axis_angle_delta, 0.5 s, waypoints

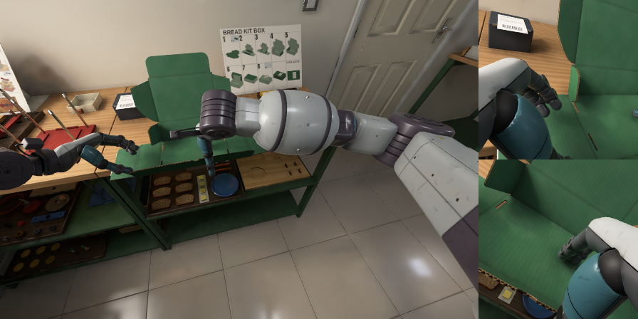R 679 -15 876, -4 6 -100, 100 5 -3, 119, tips 22 -15 152, 30 127 154, 6 130 154. L 702 231 900, -1 -74 -67, -100 1 0, 74, tips 21 -11 153, 30 -105 154, 6 -106 154. Base. Camera 231 -19 1321, 67 -16 -73, -23 -97 0

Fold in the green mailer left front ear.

right position: -0.3 0.0 -1.2; rotation: 0.13 0.98 0.16 3.4; gripper: 11.9; thumb: -0.1 0.1 0.0; index: 0.0 0.1 0.0; middle: 0.2 -0.6 0.2
left position: -7.7 2.9 -0.4; rotation: -0.04 0.88 -0.48 0.5; gripper: 7.5; thumb: 0.0 0.1 0.0; index: 0.0 0.0 0.0; middle: 0.0 0.0 0.0
base: 0.0 0.0 0.0
